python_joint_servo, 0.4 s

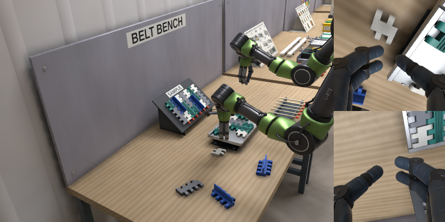R joints 8 27 86 -43 -109 -104, 603 -362 1021, 0 0 -100, 16 99 0, 16, tips 0 -17 146, 12 16 147, -12 16 147. L joints -15 10 93 32 -78 128, 539 38 916, -1 -1 -100, 39 -92 1, 16, tips 0 17 146, 12 -16 147, -12 -16 147. Torso joints 719. Base. Camera 35 1111 1641, 54 -71 -45, -82 -57 -8
right.servo_j([0.131, 0.479, 1.495, -0.748, -1.895, -1.815])
right.gripper.move(0.016)
right.move_thumb(0.000, -0.017, 0.146)
right.move_index(0.012, 0.016, 0.147)
right.move_middle(-0.012, 0.016, 0.147)
left.servo_j([-0.262, 0.175, 1.625, 0.554, -1.357, 2.243])
left.gripper.move(0.016)
left.move_thumb(0.000, 0.017, 0.146)
left.move_index(0.012, -0.016, 0.147)
left.move_middle(-0.012, -0.016, 0.147)
torso.move(0.719)
base.move(0.000, 0.000, 0.000)

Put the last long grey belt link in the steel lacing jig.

right.servo_j([0.131, 0.481, 1.492, -0.748, -1.893, -1.814])
left.servo_j([0.016, 0.087, 1.734, 0.498, -1.321, 2.340])
